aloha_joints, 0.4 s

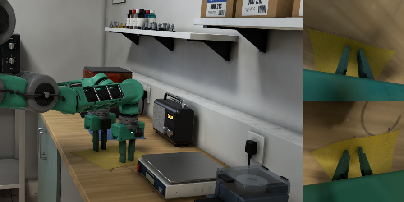R joints -29 -8 77 20 145 109 63, 453 21 -1, 0 1 -100, -93 -37 0, 25. L joints -10 -34 63 72 135 127 77, 394 168 -1, 0 0 -100, 93 37 0, 22. Torso joints 277. Base. Camera 22 -1280 460, 36 92 -17, 93 -36 6
[-0.172, -0.587, 1.099, 1.262, 2.355, 2.211, 1.340, 0.22, -0.513, -0.133, 1.349, 0.356, 2.532, 1.909, 1.091, 0.24, 0.277, 0.000, 0.000, 0.000]

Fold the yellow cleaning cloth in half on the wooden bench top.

[-0.172, -0.587, 1.087, 1.262, 2.364, 2.197, 1.349, 0.08, -0.516, -0.139, 1.344, 0.360, 2.532, 1.899, 1.098, 0.08, 0.276, 0.000, 0.000, 0.000]
